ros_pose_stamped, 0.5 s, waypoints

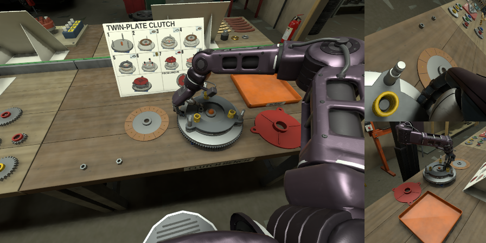R 482 -116 922, -1 -21 -98, 5 98 -21, 62, tips 6 -25 95, 18 50 105, 3 49 105, -8 34 55, -18 33 50. Base. Head -13 52. Camera 124 -20 1342, 60 -14 -79, -23 -97 0
pose: {position: {x: 0.4820, y: -0.1156, z: 0.9222}, orientation: {x: -0.024, y: -0.994, z: 0.106, w: 0.001}}
gripper: {position: 0.0625}
thumb: {thumb_x: 0.0063, thumb_y: -0.0254, thumb_z: 0.0948}
index: {index_x: 0.0177, index_y: 0.0502, index_z: 0.1051}
middle: {middle_x: 0.0031, middle_y: 0.0491, middle_z: 0.1051}
ring: {ring_x: -0.0084, ring_y: 0.0343, ring_z: 0.0551}
little: {little_x: -0.0182, little_y: 0.0332, little_z: 0.0497}
base: {forward: 0.0000, left: 0.0000, turn_left: 0.000}
head: {pan: -0.231, tilt: 0.907}

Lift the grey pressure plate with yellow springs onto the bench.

pose: {position: {x: 0.4817, y: -0.1196, z: 0.9191}, orientation: {x: -0.025, y: -0.994, z: 0.108, w: 0.001}}
gripper: {position: 0.0626}
index: {index_x: 0.0179, index_y: 0.0505, index_z: 0.1051}
middle: {middle_x: 0.0030, middle_y: 0.0493, middle_z: 0.1055}
ring: {ring_x: -0.0085, ring_y: 0.0342, ring_z: 0.0543}
little: {little_x: -0.0173, little_y: 0.0328, little_z: 0.0499}
base: {forward: 0.0000, left: -0.0001, turn_left: 0.000}
